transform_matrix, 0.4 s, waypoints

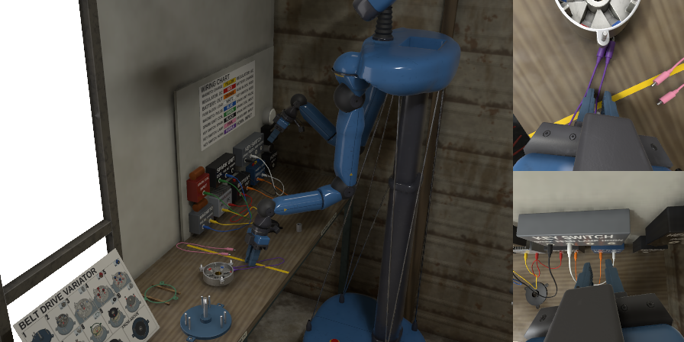R 541 -139 271, 54 9 -84, 17 -99 0, 26. L 340 494 16, 18 25 -95, 82 -57 0, 17. Base. Camera -502 2209 1256, 39 -82 -41, -90 -43 1
right matrix: 0.827 0.167 0.536 0.541 0.142 -0.986 0.088 -0.139 0.543 0.004 -0.840 0.271; gripper: 0.026
left matrix: 0.547 0.819 0.177 0.340 0.779 -0.574 0.253 0.494 0.308 0.000 -0.951 0.016; gripper: 0.017
base: 0.000 0.000 0.000

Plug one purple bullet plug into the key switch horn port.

right matrix: 0.831 0.160 0.533 0.542 0.133 -0.987 0.088 -0.139 0.540 -0.002 -0.842 0.271
left matrix: 0.547 0.819 0.176 0.341 0.779 -0.574 0.252 0.494 0.308 -0.001 -0.952 0.014; gripper: 0.000
